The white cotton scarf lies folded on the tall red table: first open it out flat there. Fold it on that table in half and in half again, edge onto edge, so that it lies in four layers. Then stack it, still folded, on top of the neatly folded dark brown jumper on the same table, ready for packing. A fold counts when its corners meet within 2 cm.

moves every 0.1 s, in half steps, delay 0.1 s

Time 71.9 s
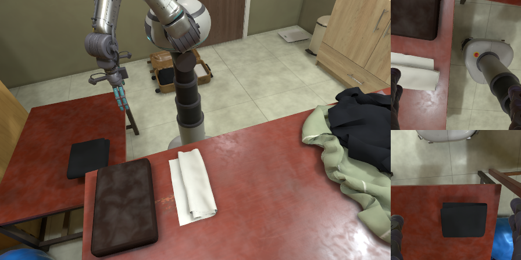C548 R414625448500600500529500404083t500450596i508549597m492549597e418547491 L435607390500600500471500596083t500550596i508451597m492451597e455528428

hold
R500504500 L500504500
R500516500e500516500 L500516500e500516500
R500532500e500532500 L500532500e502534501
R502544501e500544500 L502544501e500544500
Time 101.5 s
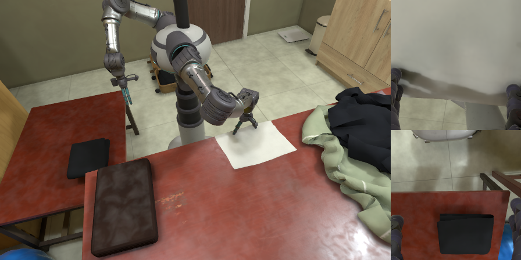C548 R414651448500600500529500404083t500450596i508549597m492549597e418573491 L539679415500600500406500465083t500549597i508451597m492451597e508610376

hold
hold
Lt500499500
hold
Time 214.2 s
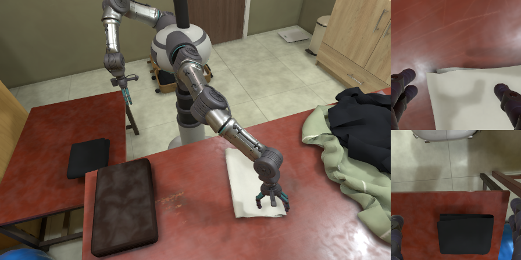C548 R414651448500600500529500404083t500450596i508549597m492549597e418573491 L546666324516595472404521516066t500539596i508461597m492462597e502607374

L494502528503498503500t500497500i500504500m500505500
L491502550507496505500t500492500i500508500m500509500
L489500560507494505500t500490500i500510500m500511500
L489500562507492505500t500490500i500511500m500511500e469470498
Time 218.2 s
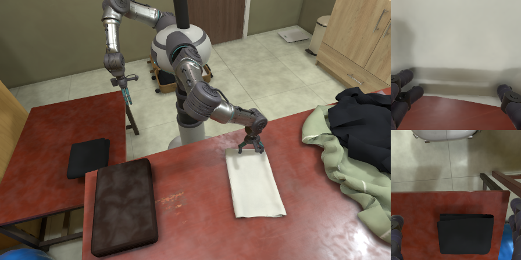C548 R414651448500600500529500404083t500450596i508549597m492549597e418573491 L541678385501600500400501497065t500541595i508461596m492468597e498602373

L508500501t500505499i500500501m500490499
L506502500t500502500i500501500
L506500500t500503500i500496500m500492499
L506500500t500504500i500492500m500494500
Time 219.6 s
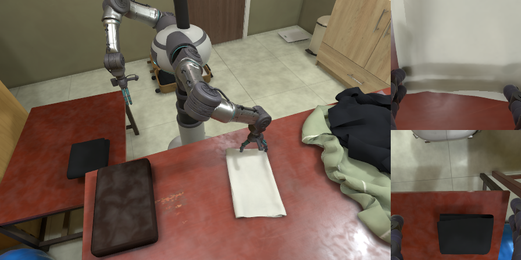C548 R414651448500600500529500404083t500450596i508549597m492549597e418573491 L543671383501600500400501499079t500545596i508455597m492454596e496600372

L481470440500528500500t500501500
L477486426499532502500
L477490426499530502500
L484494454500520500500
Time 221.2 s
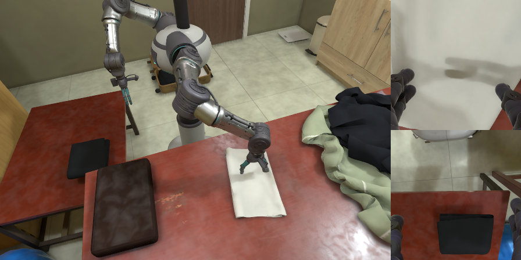C548 R414651448500600500529500404083t500450596i508549597m492549597e418573491 L537668357500600500405500470067t500540597i508461597m492462597e490598372

L500540487498484499500i500499499
L500546494
L499542497500498500500
L500526500
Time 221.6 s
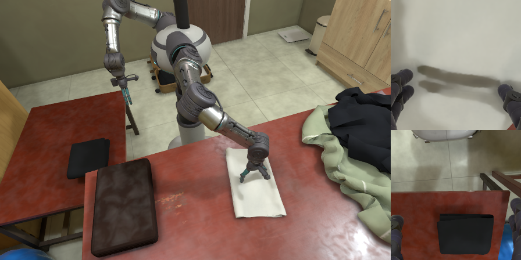C548 R414651448500600500529500404083t500450596i508549597m492549597e418573491 L537677355500600500407500463070t500541596i508460597m492460597e494602372

L497512501
L483504505
L468502508500498500500
L454502511500496500500
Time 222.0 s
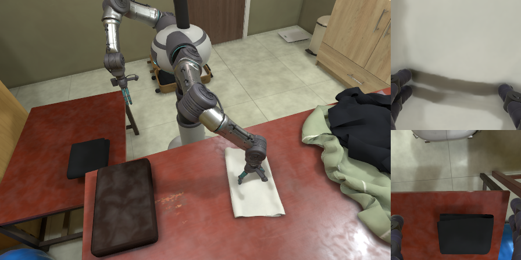C548 R414651448500600500529500404083t500450596i508549597m492549597e418573491 L534678356500600500407500462070t500541596i508459596m492459596e493601372

L443502512500496500500m500501501
L440502513500496500500i500501501
L440502515500496500500
L440502515501496503500
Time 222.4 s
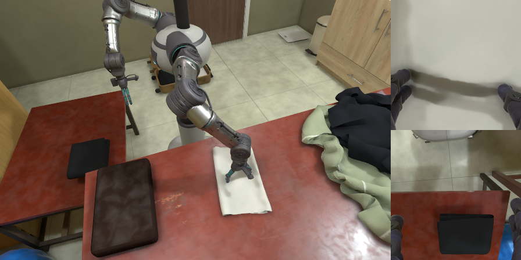C548 R414651448500600500529500404083t500450596i508549597m492549597e418573491 L522678359501600499409500460071t500541596i508459597m492458597e485596372

L438502514501496503500m500502501
L438502514500496500500
L440504515500496500500m500503501
L440504515502496501500t500500501m500502500
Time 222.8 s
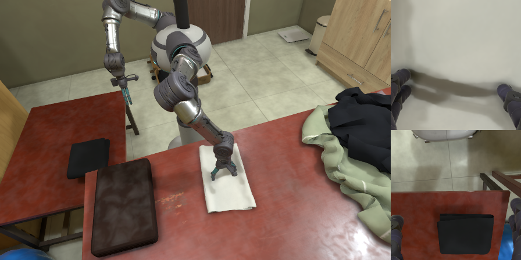C548 R414651448500600500529500404083t500450596i508549597m492549597e418573491 L509678362501600499410500457071t500540596i508458597m492458597e478591374

L440502515502496501500t500495501i500505501m500505501
L438502514500496500500t500490501i500509501m500508501
L438504514500496500500t500488500i500510501m500509501
L440504515502496501500m500508501
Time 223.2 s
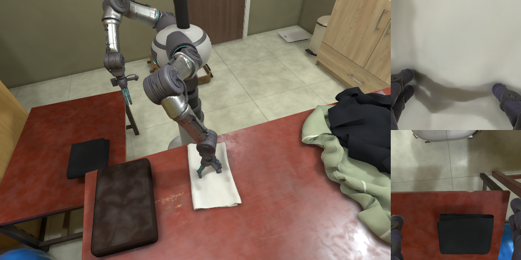C548 R414651448500600500529500404083t500450596i508549597m492549597e418573491 L496678364501600499411500454057t500532597i508464597m492463597e471587376

L440504515502496501500t500497500i500505500m500505500
L440504515500496500500t500502500i500502500m500502500
L438504514499496502500t500504500
L438504514m500502500
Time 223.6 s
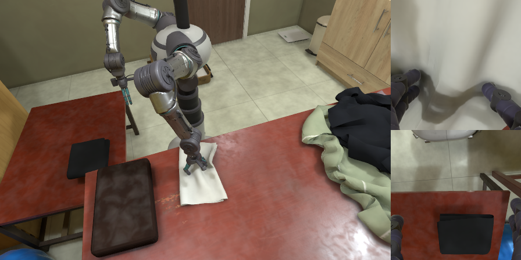C548 R414651448500600500529500404083t500450596i508549597m492549597e418573491 L484678367500600500413500451052t500529596i508466597m492464597e466584379

L440504513500496500500i500502500
L440504513500496500500t500502500
L440504513501496503500
L452504510501496503500t500502500i500502500m500502500
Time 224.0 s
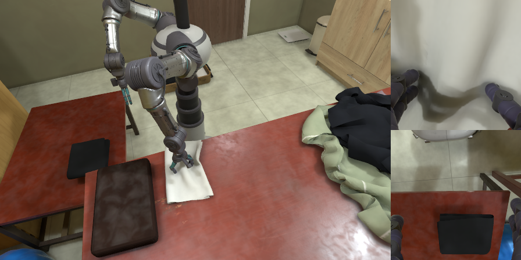C548 R414651448500600500529500404083t500450596i508549597m492549597e418573491 L471678370500600500414500449055t500530596i508465597m492464597e459582383

L466500507t500502500
L480484503
L491462501500500500500
L500436500
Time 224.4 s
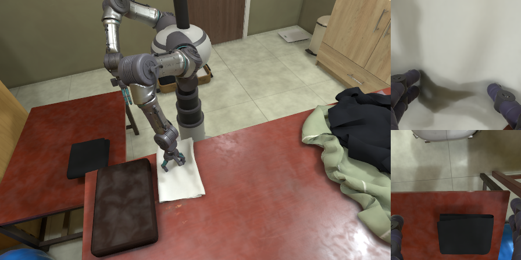C548 R414651448500600500529500404083t500450596i508549597m492549597e418573491 L467674371500600500415500448055t500532596i508466597m492466597e455579387

L502422501t500506500i500496500m500497500
L499446502t500508500i500493500m500494500
Lt500508500
hold
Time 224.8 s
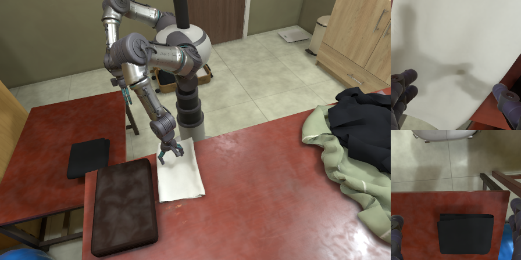C548 R414651448500600500529500404083t500450596i508549597m492549597e418573491 L467663371500600500415500447066t500539596i508461597m492461597e451573395

hold
hold
R500496500 L502496501
R500488500e500486500 L502486501e498488499
R500472500e499470497 L500472500e499472497
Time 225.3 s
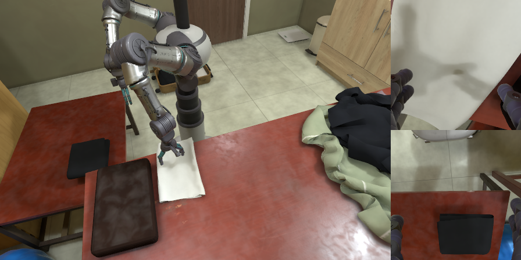C548 R414651448500600500529500404083t500450596i508549597m492549597e418572491 L467663371500600500415500448070t500541596i508460597m492460597e451572395

R500458500e500458500 L500458500e501458498
R500448500e501454503 L500448500e498452506
R501446503e501452504 L500446500e497452508
R501452503e501454503 L500452500e499456504
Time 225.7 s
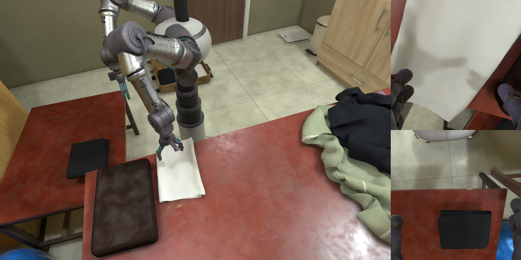C548 R414641448500600500529500404083t500450596i508549597m492549597e418562492 L467653371500600500415500448070t500541596i508460597m492460597e451562396

R500460500e500460500 L500460500e500460500
R501462498e501462498 L500462500e500462500
R500462500e500462500 L500462500e501462498
R500460500e500460500 L500460500e501460498
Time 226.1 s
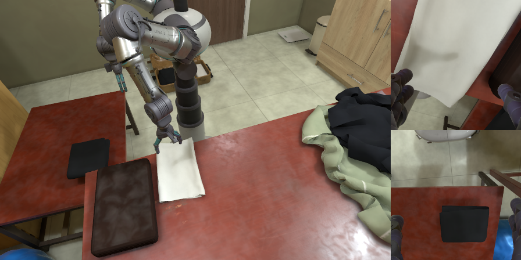C548 R414632448500600500529500404083t500450596i508549597m492549597e418553492 L467644371500600500415500448070t500541596i508460597m492460597e451553396

R500466500e499462497 L500466500e502462494
R500480500e498474495 L500480500e503474491
hold
hold
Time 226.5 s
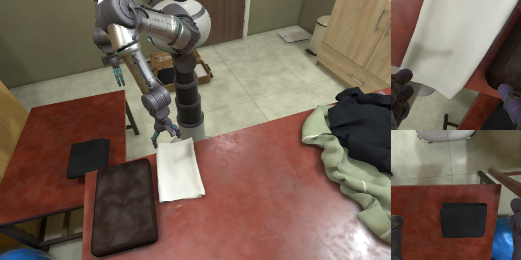C548 R414626448500600500529500404083t500450596i508549597m492549597e418548491 L467638371500600500415500448070t500541596i508460597m492460597e451548395

hold
hold
hold
hold
L497502508504506499500
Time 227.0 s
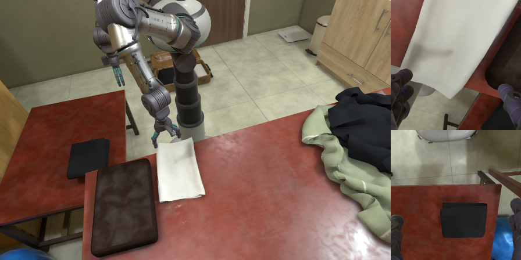C548 R414626448500600500529500404083t500450596i508549597m492549597e418548491 L467639371500600500415500448070t500541596i508460597m492460597e451548395

L494506517509516499500
L492510529516528497500
L490514539523540495500
L490516552532552494500
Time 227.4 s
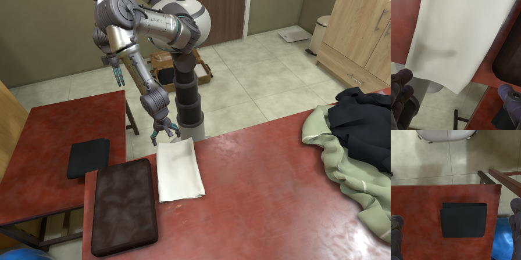C548 R414626448500600500529500404083t500450596i508549597m492549597e418548491 L465640376503600509408506462070t500541596i508460597m492460597e448550396

L496518564539560492500e477522505
L503516575548568491500e477526505
L514512581556576490500e471534509
L528506584565582485500e468540512
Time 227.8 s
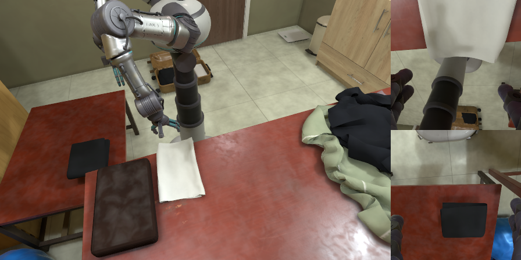C548 R414626448500600500529500404083t500450596i508549597m492549597e418548491 L465644391519592535402516512070t500541596i508460597m492460597e443556397

L541498582572586481500e467544514
L553488572580590477500e467550516
L561478556585592475500e467554520
L561472537589592470500e472558520
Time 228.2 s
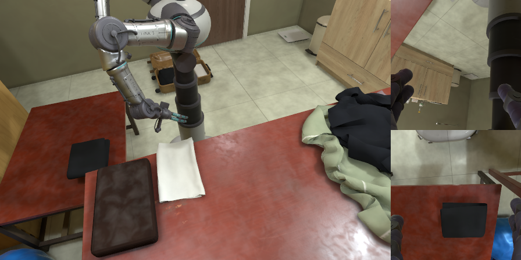C548 R414626448500600500529500404083t500450596i508549597m492549597e418548491 L476642408561559552434503575070t500541596i508460597m492460597e436566401

L557470514590592466500e476560521
L547474493592592462500e479564522
L532484475590592462500e480564527
L513496464585592462500e485564531
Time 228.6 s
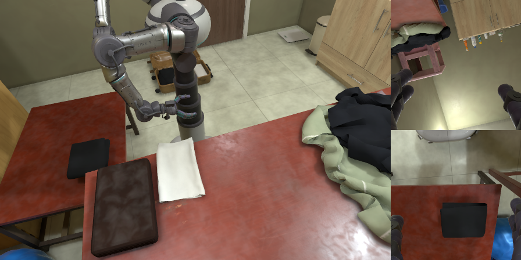C548 R414626448500600500529500404083t500450596i508549597m492549597e418548491 L488636409598510518488453587070t500541596i508460597m492460597e431580406

L492514461583592464500e490560528
L477534464578588466500e494560528
L462548476571584472500e498556531
L454558492565580478500e500552530
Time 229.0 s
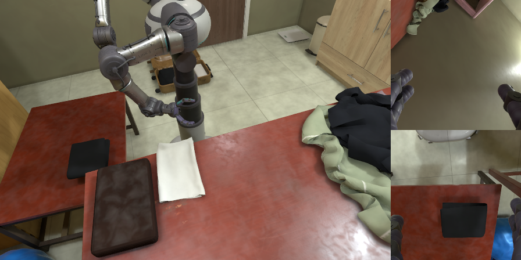C548 R414626448500600500529500404083t500450596i508549597m492549597e418548491 L485640400588493452515410541070t500541596i508460597m492460597e429593412

L449564507558576485500e502546530
L448566520552568491500e505542529
L451564531546560495500e508540524
L456558540540552499500e509534518
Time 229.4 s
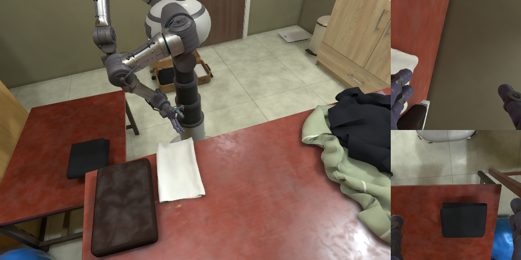C548 R414626448500600500529500404083t500450596i508549597m492549597e418548491 L473654402550514415514401492070t500541596i508460597m492460597e431602418

L461548544534544501500e509530518
L468538542528534504500e507522517
L477528534521526505500e506516513
L484518526516518503500e506512508
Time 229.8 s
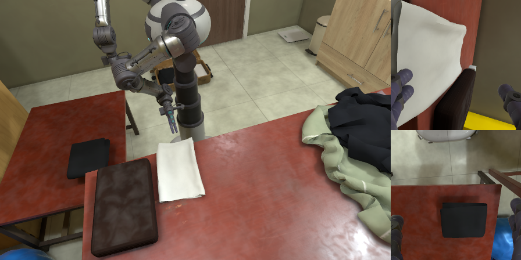C548 R414626448500600500529500404083t500450596i508549597m492549597e418548491 L465664411523536409509407465070t500541596i508460597m492460597e432608422

L490510516508510503500e502508505
L497504508504504501500
hold
hold
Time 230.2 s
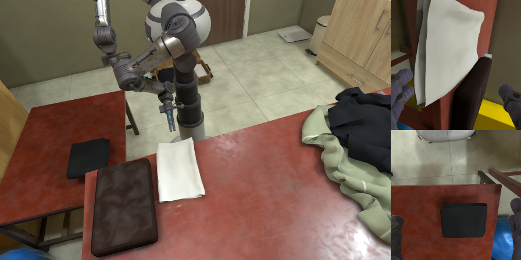C548 R414626448500600500529500404083t500450596i508549597m492549597e418548491 L463667414516541410507409460070t500541596i508460597m492460597e432608422

hold
hold
R500500523 L499522496t500497500i500503500m500503500
R499500546 L501544492498500499500t500495500i500505500m500504500
R496498554 L503552492m500504500
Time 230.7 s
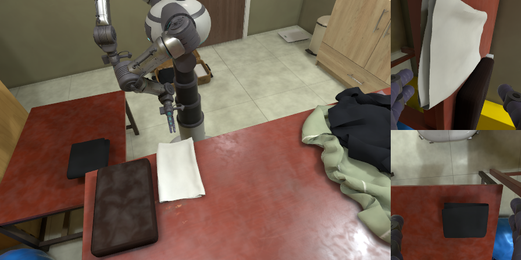C548 R414626453500600500529500404083t500450596i508549597m492549597e417546494 L463671413516540410507409460066t500539596i508462597m492462597e434611423

R496498554 L503550491t500497500i500505500m500505500
R497500552 L502540482t500498500
R497500552 L504528472t500498500e514516484
R494500553 L506514464t500498500e511506476
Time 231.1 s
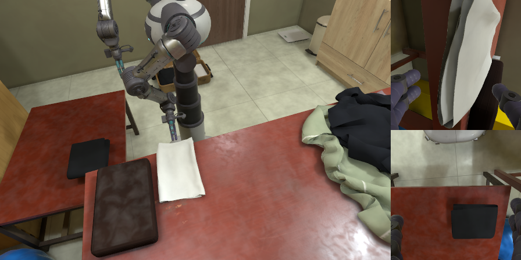C548 R413626464500600500529500404083t500450596i508549597m492549597e417542501 L464680409516540410507408461058t500536596i508466597m492466597e438617423

R495500549 L510504461i500503500m500503500e504500476
R498498531 L508500460t500493500i500507500m500507500e502496475
L507500462t500499500i500500499m500501500
L504500476i500498500m500498500
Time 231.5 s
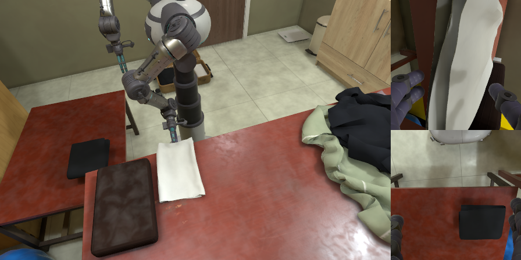C548 R413626471500600500529500404083t500450596i508549597m492549597e417540506 L465681400516540410507408460049t500531596i508471597m492471597e438616418

hold
L500500500
hold
hold
L499498502t500498500i500501500m500501500
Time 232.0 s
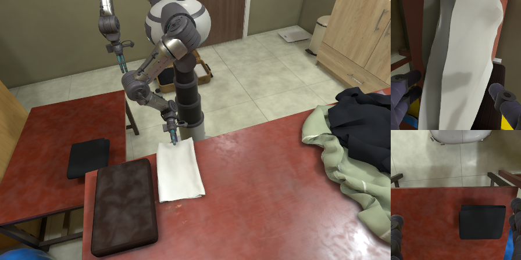C548 R413626471500600500529500404083t500450596i508549597m492549597e417540506 L465681399516540410507408460055t500534596i508467597m492467597e439616417

L499496504t500495500i500505500m500505500
hold
Li500505500m500505500
Li500505500m500505500
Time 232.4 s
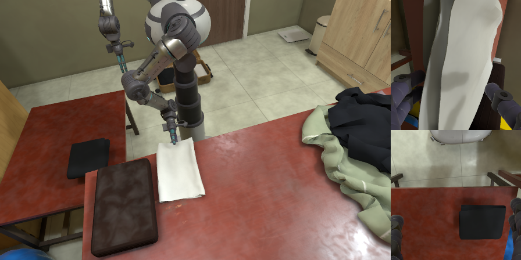C548 R413626471500600500529500404083t500450596i508549597m492549597e417540506 L465680400516540410507408460045t500529596i508472597m492472597e438616417

Lt500499500i500505500m500505500
Lt500498500i500505500m500505500
Lt500497500i500505500m500505500
Lt500495500i500505500m500505500
Lt500495500i500505500m500505500
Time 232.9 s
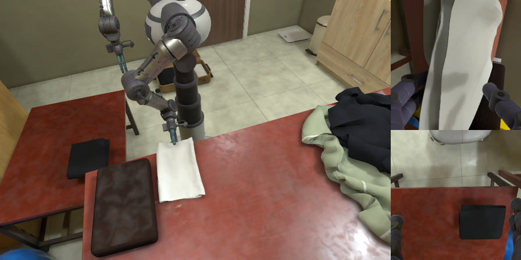C548 R413626471500600500529500404083t500450596i508549597m492549597e417540506 L465680400516540410507408460038t500527596i508478597m492478597e438616417

Lt500495500i500505500m500505500
Lt500495500i500505500m500505500
Lt500495500i500505500m500505500
Lt500494500i500505500m500506500
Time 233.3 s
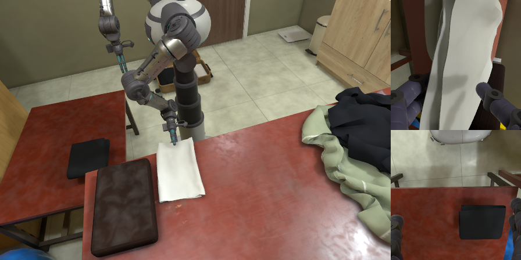C548 R413626471500600500529500404083t500450596i508549597m492549597e417540506 L465680400516540410507408460026t500521596i508483597m492483597e438616417

Lt500494500i500505500m500506500
Lt500494500i500505500m500506500
Lt500494500i500505500m500506500
Lt500494500i500506500m500506500
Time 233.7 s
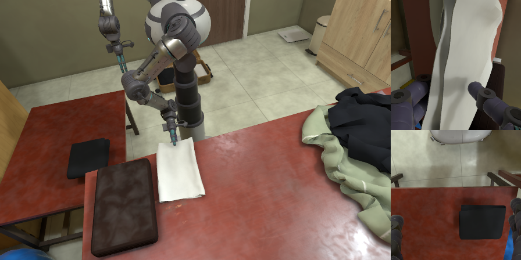C548 R413626471500600500529500404083t500450596i508549597m492549597e417540506 L465680400516540410507408460014t500514596i508489597m492490597e438616417

Lt500494500i500506500m500506500
Lt500494500i500506500m500506500
Lt500494500i500506500m500506500
Lt500493499i500506499m500507499
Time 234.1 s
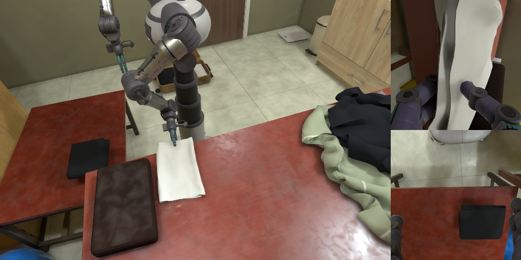C548 R413626471500600500529500404083t500450596i508549597m492549597e417540506 L465680400516540410507408460003t500509597i508494597m492495598e438616417

Lt500492499i500507499m500507499
Lt500492497i500506498m500506497
Lt500484492i500512494m500513493
Lt500476486i500518490m500519489
Lt500474483i500520488m500520488
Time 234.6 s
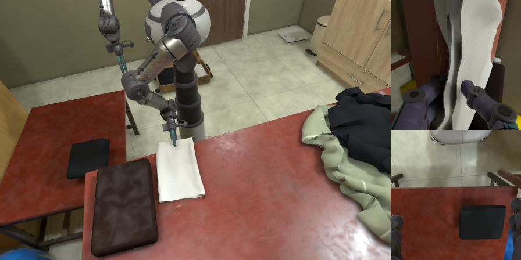C548 R413626471500600500529500404083t500450596i508549597m492549597e417540506 L465680400516540410507408460001t500509598i508496598m492497598e438616417

hold
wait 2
L503476492
L503450484
L503440480t500475484
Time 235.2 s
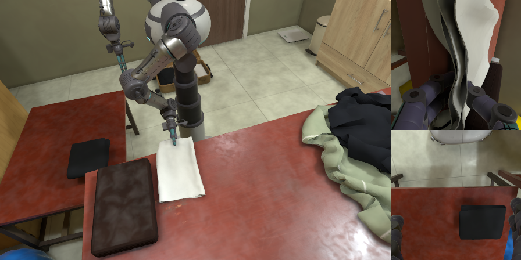C548 R413626471500600500529500404083t500450596i508549597m492549597e417540506 L466675398516540410507409460000t500508598i508496598m492497598e436612415

L504440476e485454471
R502500501 L506436466502500501500e490448462
L506432458504500501500e492436457
R500500500 L509430450504500501500e495426454
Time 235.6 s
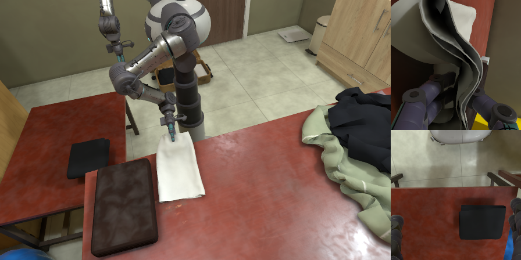C548 R413626471500600500529500404083t500450596i508549597m492549597e417540506 L467661391516542411507409459000t500508598i508496598m492497598e433600408

L509432446506500502500e505426455
L508432441506500502500e512418455
L509434439506500500500
L512434436506500500500
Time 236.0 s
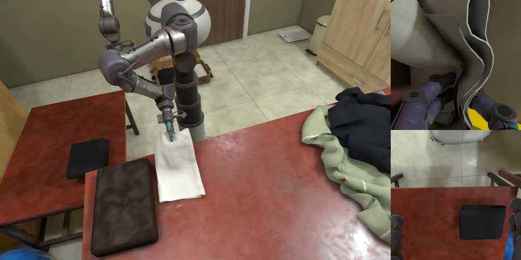C548 R413626471500600500529500404083t500450596i508549597m492549597e417540506 L468647379515546413508411455000t500508598i508496598m492497598e435582398

L512436430506500500500
L513438426506500502500
L514440424508500503500
L513438426508500501500
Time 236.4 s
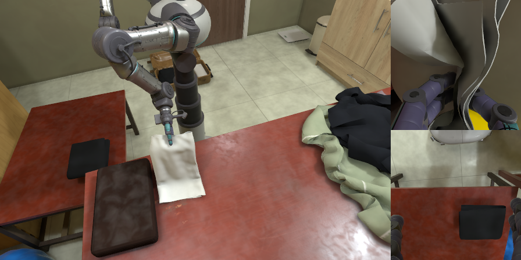C548 R413626471500600500529500404083t500450596i508549597m492549597e417540506 L471634363515551415509414450000t500508598i508496598m492497598e444560393

L511434427506500500500
L510430431
L507426437
L506422441498500499500e542438530
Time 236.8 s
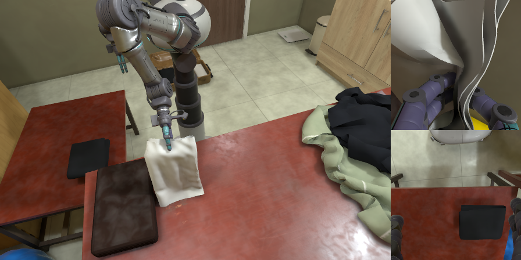C548 R413626471500600500529500404083t500450596i508549597m492549597e417540506 L473619348515554417509416447000t500508598i508496598m492497598e454543397

L501420443e542446530
L487426440496500501500e519466530
L471436439494498500500e493488525
L449450441492496497500e461512520
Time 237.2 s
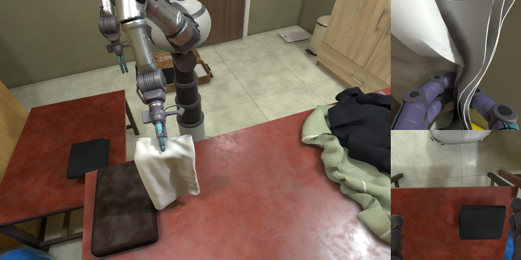C548 R413626471500600500529500404083t500450596i508549597m492549597e417540506 L470603335515552416509414449000t500508598i508496598m492497598e459536403

L433466444491496497500e432536518
L423482449490498499500e415560519
L419490454492498499500e412580522
L419498459494496500500
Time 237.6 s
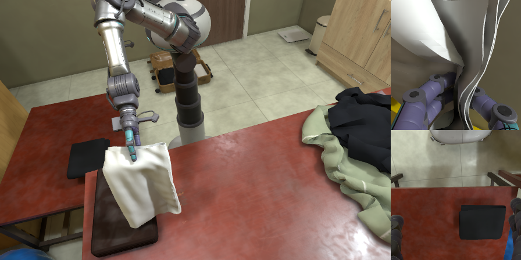C548 R413626471500600500529500404083t500450596i508549597m492549597e417540506 L455598324518546413509411455000t500508598i508496598m492497598e442547407

L420504461494498500500
L417506464494500500500e445636510
L420508468496500499500
L451508483
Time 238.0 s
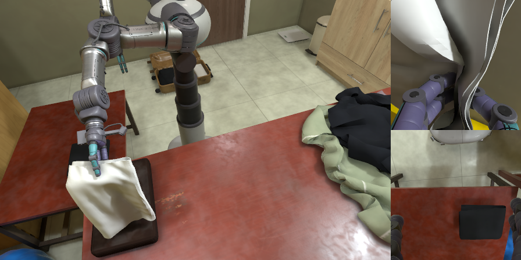C548 R413626471500600500529500404083t500450596i508549597m492549597e417540506 L437599316519542412509409459001t500509598i508496598m492497598e430575409

L485504495498500499500
hold
hold
hold
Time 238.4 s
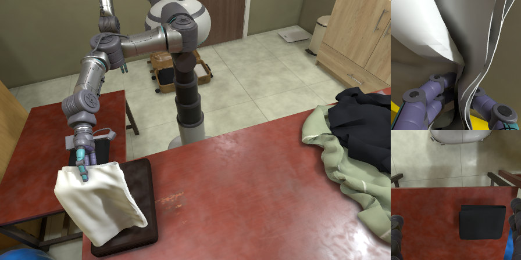C548 R413626471500600500529500404083t500450596i508549597m492549597e417540506 L435600315520542411509409459001t500509598i508496598m492497598e430578409

hold
hold
L502498501
hold
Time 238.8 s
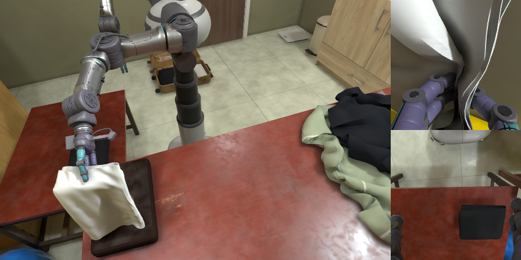C548 R413626471500600500529500404083t500450596i508549597m492549597e417540506 L435600315520542411509409459001t500509598i508496598m492497598e430577409

hold
hold
hold
hold
